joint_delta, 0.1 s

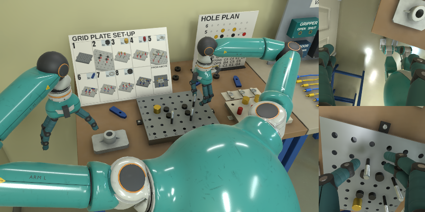R joints 113 87 -69 124 -73 92 63, 416 -241 76, 0 0 -100, -100 -3 0, 41, tips 0 -30 146, 12 29 146, -12 29 146. L joints 142 104 -80 128 -56 104 -32, 339 298 189, 0 0 -100, 0 -100 0, 126, tips 0 75 145, 12 -74 147, -12 -74 147. Torso joints 380. Base. Camera -269 360 787, 65 -39 -65, -49 -87 3

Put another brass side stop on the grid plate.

R466595514522509494374501t500500500i500500500m500501500 B500500500
